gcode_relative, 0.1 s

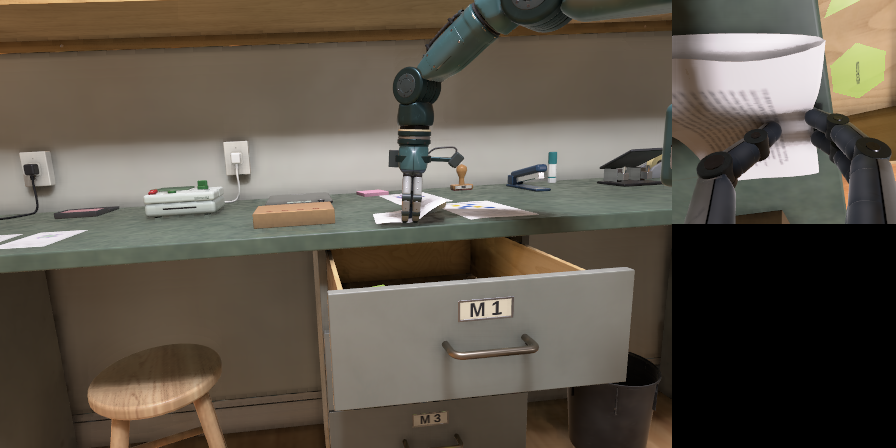R 540 331 205, 4 7 -100, -97 23 -2, 19, tips 0 -9 122, 10 22 124, -10 27 123. Camera -228 532 336, 98 -8 -18, -9 -99 -5

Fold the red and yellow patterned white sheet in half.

G91 G1 X0.0 Y-0.4 Z-0.9 A0.0 B2.4 C0.2 S19.1
